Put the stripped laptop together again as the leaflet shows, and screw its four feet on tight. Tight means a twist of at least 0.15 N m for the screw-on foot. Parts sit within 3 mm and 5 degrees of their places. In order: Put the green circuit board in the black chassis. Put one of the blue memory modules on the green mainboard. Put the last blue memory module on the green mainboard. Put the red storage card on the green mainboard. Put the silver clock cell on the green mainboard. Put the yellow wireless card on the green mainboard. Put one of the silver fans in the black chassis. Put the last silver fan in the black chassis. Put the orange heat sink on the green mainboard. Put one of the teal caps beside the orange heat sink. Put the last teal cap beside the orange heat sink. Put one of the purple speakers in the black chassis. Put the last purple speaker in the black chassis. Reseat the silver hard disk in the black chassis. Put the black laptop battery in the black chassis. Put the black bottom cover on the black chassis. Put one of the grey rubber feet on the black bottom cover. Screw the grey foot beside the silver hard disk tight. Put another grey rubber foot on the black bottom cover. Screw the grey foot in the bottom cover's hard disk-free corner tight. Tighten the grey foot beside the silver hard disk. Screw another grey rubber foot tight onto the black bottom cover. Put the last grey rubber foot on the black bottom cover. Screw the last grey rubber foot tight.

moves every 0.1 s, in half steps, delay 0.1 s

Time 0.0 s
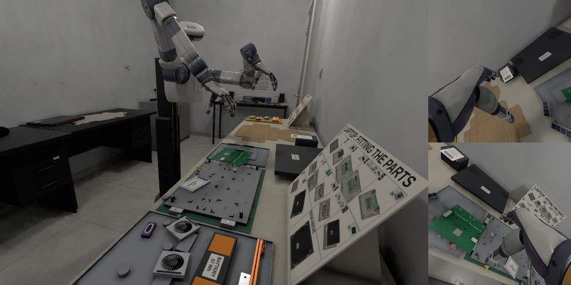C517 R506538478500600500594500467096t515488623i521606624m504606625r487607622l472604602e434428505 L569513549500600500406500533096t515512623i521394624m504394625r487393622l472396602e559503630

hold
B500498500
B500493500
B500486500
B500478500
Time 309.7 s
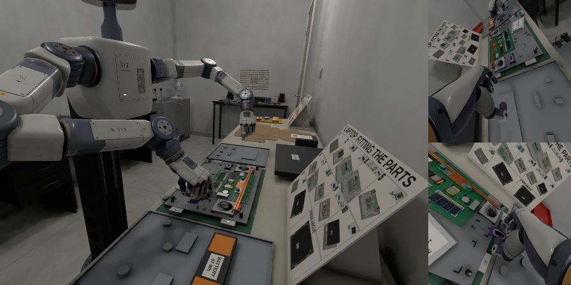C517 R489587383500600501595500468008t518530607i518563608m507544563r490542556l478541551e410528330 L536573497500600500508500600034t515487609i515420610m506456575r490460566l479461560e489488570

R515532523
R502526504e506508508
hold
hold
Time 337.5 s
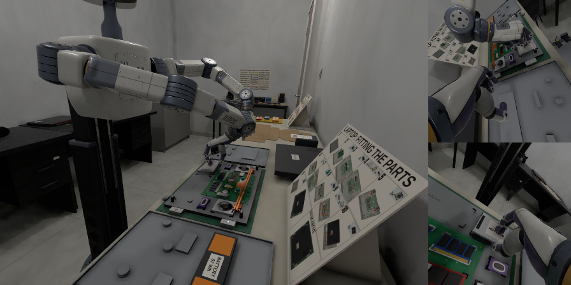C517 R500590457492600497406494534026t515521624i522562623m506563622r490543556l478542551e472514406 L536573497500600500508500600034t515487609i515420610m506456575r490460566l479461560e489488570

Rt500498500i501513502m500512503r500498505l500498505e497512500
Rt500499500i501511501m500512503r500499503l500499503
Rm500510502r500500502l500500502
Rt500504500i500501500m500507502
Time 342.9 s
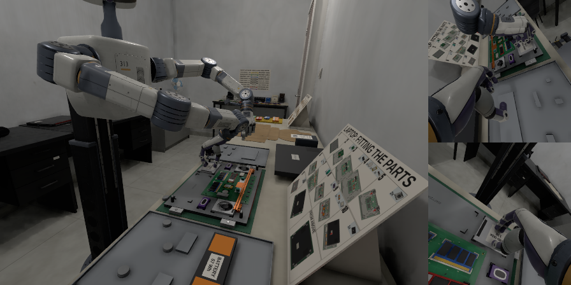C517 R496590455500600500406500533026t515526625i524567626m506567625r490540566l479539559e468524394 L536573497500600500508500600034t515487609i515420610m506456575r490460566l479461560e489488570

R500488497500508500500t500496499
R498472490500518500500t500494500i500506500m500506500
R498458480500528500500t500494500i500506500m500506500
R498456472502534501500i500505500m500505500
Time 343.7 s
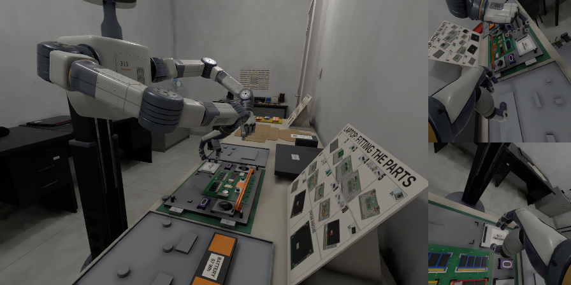C517 R496581445500600500423500564045t515517624i524577625m506577625r490540566l479539559e462521372 L536573497500600500508500600034t515487609i515420610m506456575r490460566l479461560e489488570

R497500451502536501500
R499498452502536501500t500498500i500502500m500502500
R500496450500538500500
R500496450500538500500t500498500i500502500m500502500
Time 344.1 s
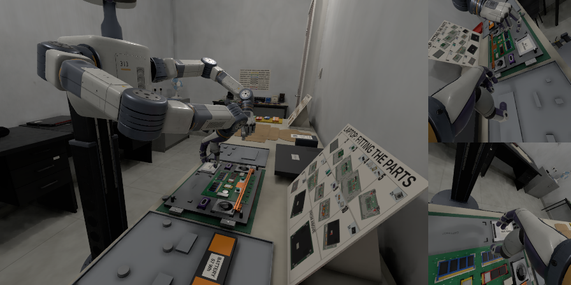C517 R496580435500600500444500583049t515515624i524579625m506579625r490540566l479539559e455521359 L536573497500600500508500600034t515487609i515420610m506456575r490460566l479461560e489488570

R499496452500538500500
R499498452500536500500t501498500i500502500m500502500
R500498450500538500500
R499498452500538500500t500498500i500502500m500502500
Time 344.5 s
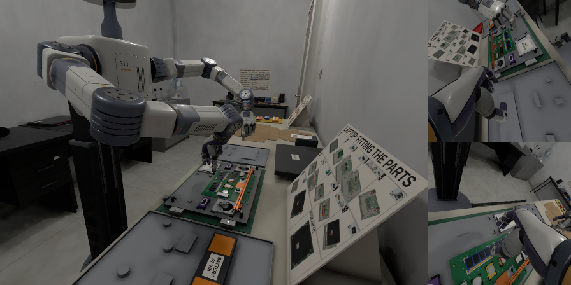C517 R496580424500600500469500595053t515513624i524581625m506581625r490540566l479539559e446520348 L536573497500600500508500600034t515487609i515420610m506456575r490460566l479461560e489488570

R499496452500536500500
R499494452500536500500t500498500i500502500m500502500
R499496449500538500500
R499498449500538500500t500498500i500502500m500502500
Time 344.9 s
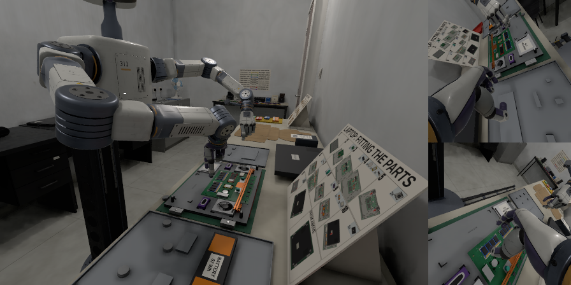C517 R496579414500600500496500600057t515511624i524583625m506583625r490540566l479539559e436519339 L536573497500600500508500600034t515487609i515420610m506456575r490460566l479461560e489488570

R498498446500538500500
R499496449500538500500t500498500i500502500m500502500
R500496448500536500500
R501500449500536500500t500498500i500502500m500502500
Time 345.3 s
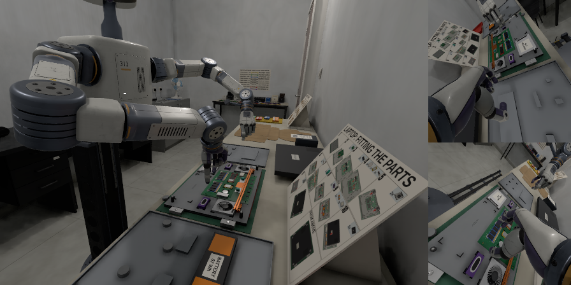C517 R496578403500600500524500597061t515509624i524585625m506585625r490540566l479539559e426516332 L536573497500600500508500600034t515487609i515420610m506456575r490460566l479461560e489488570

R503502447500538500500
R501502446500538500500
R502500444500536500500t500499500
R502500444500536500500t500499500i500501500m500501500
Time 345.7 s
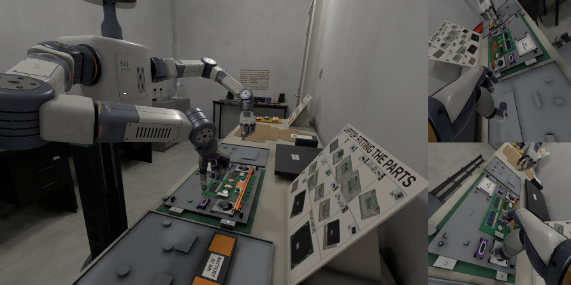C517 R496578392500600500549500587063t515508624i524586625m506586625r490540566l479539559e417514328 L536573497500600500508500600034t515487609i515420610m506456575r490460566l479461560e489488570

R504500443500538500500
R504502446500538500500t500499500i500501500m500501500
R503504447500536500500
R501504446500538500500t500498500i500501500m500501500
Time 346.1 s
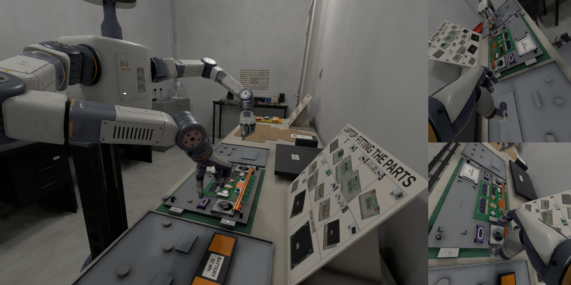C517 R497578380500600501571500570065t515507624i524587625m506587625r490540566l479539559e409513325 L536573497500600500508500600034t515487609i515420610m506456575r490460566l479461560e489488570

R501504443498538499500t500499500
R501504446498534499500t500499500i500501500m500501500e466516497
R505500470500522500500t500499500e471560510
R506500484500514500500e475592523
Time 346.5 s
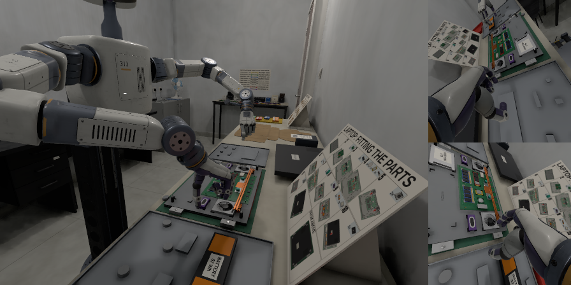C517 R498579369500600500587500550067t515506624i524588625m506588625r490540566l479539559e403517325 L536573497500600500508500600034t515487609i515420610m506456575r490460566l479461560e489488570

R501502477499514502500e470600532
R498502472497516500500e474584533
R499502476498514499500e483564530
R501500477500514500500i500501500m500501500e488560532
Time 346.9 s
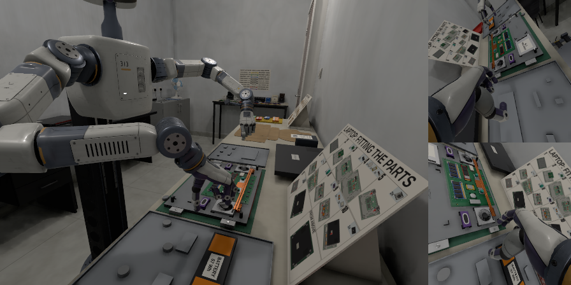C517 R498579364500600500591500541068t515505624i524588625m506588625r490540566l479539559e398535331 L536573497500600500508500600034t515487609i515420610m506456575r490460566l479461560e489488570

R504498464500522500500e493582552
R504498451498532499500t500499500i500501500m500501500e496600573
R500502445499538502500e505594580
R499502442499538502500t500498500i500501500m500501500e517578580
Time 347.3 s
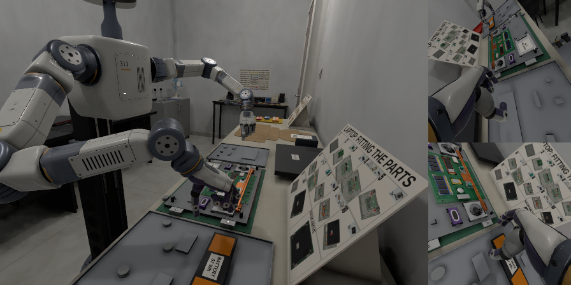C517 R499579356500600501597499523069t515505624i524589625m506589625r490540566l479539559e396553345 L536573497500600500508500600034t515487609i515420610m506456575r490460566l479461560e489488570

R502502444497538500500t500499500e525564576
R506502447497538500500t500499500i500501500m500501500e533552572
R505508444499538502500e535542567
R502514444500538500500e535534561
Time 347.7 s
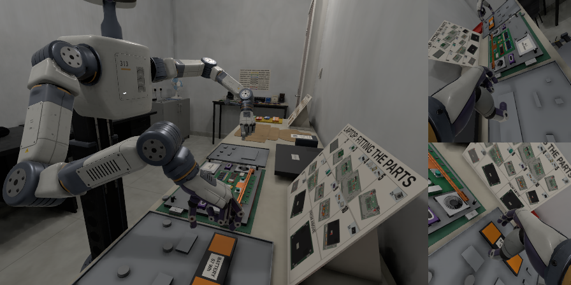C517 R499580344500600501600500495071t515504624i524590625m506590625r490540566l479539559e402565360 L536573497500600500508500600034t515487609i515420610m506456575r490460566l479461560e489488570

R503524450498534499500i500501500e527528555
R504532459497528497500e522522548
R505532470496520499500e516514537
R505524478497514500500
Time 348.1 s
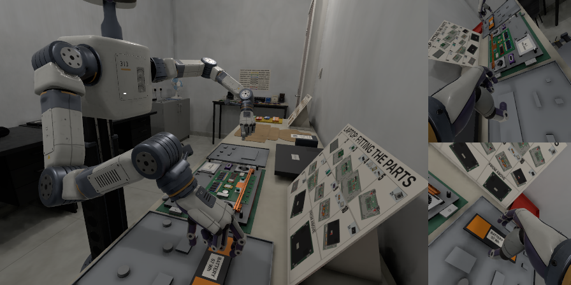C517 R498586333500600501596500472072t515503624i524591625m506590625r490540566l479539559e406570370 L536573497500600500508500600034t515487609i515420610m506456575r490460566l479461560e489488570

R505510488498508499500e508504512
R504502495
hold
R500498500
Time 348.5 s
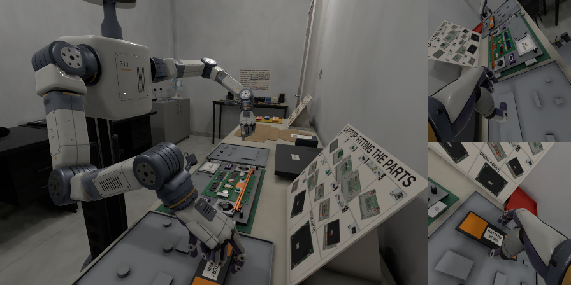C517 R499589331501600500594499467072t515503624i524591625m506590625r490540566l479539559e408570372 L536573497500600500508500600034t515487609i515420610m506456575r490460566l479461560e489488570

hold
hold
hold
R498484499499496502500
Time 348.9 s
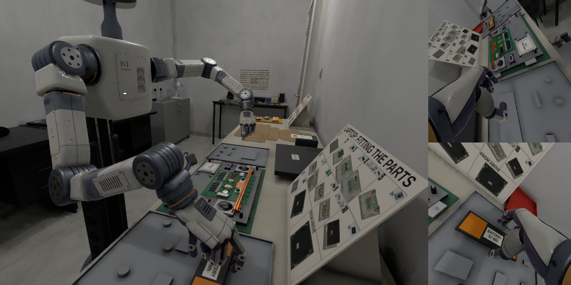C517 R499588331501600500594499467072t515503624i524591625m506590625r490540566l479539559e407570371 L536573497500600500508500600034t515487609i515420610m506456575r490460566l479461560e489488570

R495466496499488502500
R488456492500480500500
R478458489500474500500
R472460487500472500500
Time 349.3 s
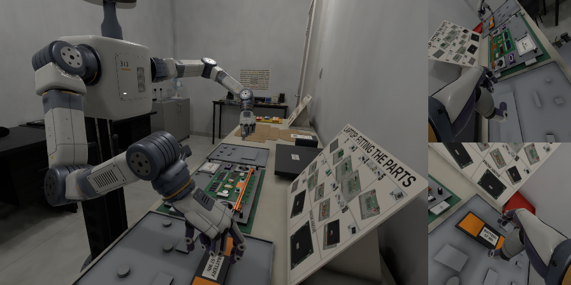C517 R496581330500600499598500480072t515503624i524591625m506590625r490540566l479539559e407568366 L536573497500600500508500600034t515487609i515420610m506456575r490460566l479461560e489488570

R470464485500472500500
R472472487500474500500
R475476489502478501500
R481482492502482501500
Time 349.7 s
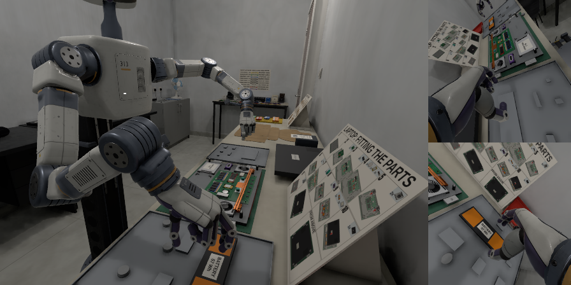C517 R490574327500600499600500499072t515503624i524591625m506590625r490540566l479539559e404564360 L536573497500600500508500600034t515487609i515420610m506456575r490460566l479461560e489488570

R490488494500488500500
R495496496500494500500
hold
R500500500
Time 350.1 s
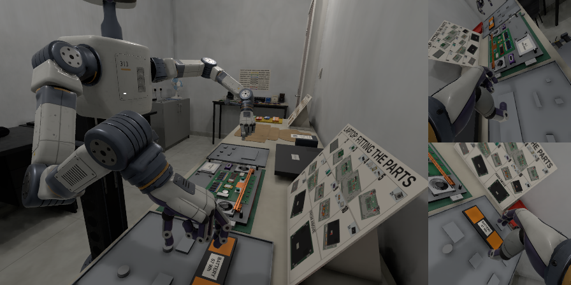C517 R489572326500600499600500504072t515503624i524591625m506590625r490540566l479539559e403563358 L536573497500600500508500600034t515487609i515420610m506456575r490460566l479461560e489488570

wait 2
R502498501500498500500
R505494504497494497500
R512488508497490495500e498494490
R519480511495484490500
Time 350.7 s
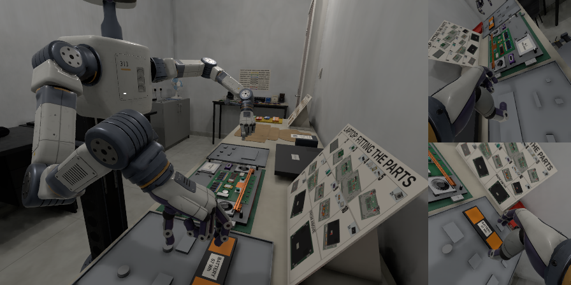C517 R490571327502600498600498508072t515503624i524591625m506590625r490540566l479539559e403563357 L536573497500600500508500600034t515487609i515420610m506456575r490460566l479461560e489488570

R525472516492478488500e498484480
R532466522492474485500e496480473
R532464527490470484500e495476469
R533460533490466481500e494474466
